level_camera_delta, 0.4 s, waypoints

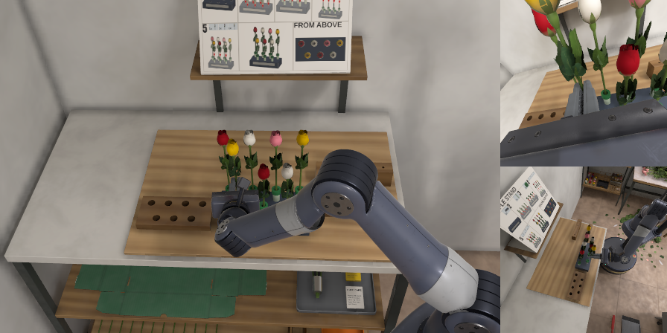R -83 1003 912, -2 28 96, 100 -1 2, 4. Base. Camera 2014, -3 72 69, 100 5 0

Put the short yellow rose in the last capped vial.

R500514516501500501496 B500500500
